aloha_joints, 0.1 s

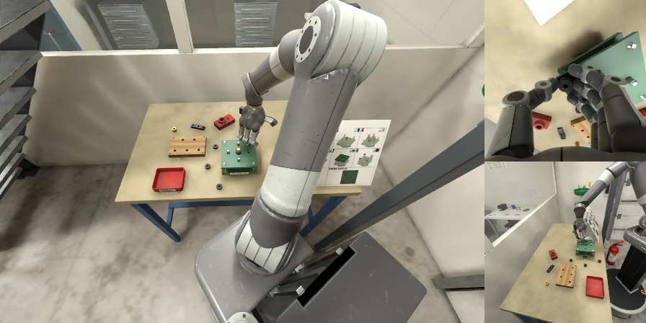R joints 67 28 38 114 -38 53 -140, 457 -276 125, 0 0 -100, -36 93 0, 24, tips 0 -24 176, 30 14 176, 0 23 179, -30 15 176. Torso joints 816. Base. Head -36 55. Camera -2 114 794, 46 -34 -82, -59 -81 0
[1.167, 0.484, 0.666, 1.994, -0.656, 0.930, -2.451, 0.16, 0.000, -0.024, 0.176, 0.030, 0.014, 0.176, 0.000, 0.023, 0.179, -0.030, 0.015, 0.176, 0.816, 0.000, 0.000, 0.000, -0.629, 0.960]

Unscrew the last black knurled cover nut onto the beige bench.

[1.164, 0.483, 0.664, 1.995, -0.656, 0.930, -2.445, 0.19, 0.000, -0.027, 0.176, 0.030, 0.017, 0.176, 0.000, 0.026, 0.179, -0.030, 0.018, 0.176, 0.816, 0.000, 0.000, 0.000, -0.629, 0.960]
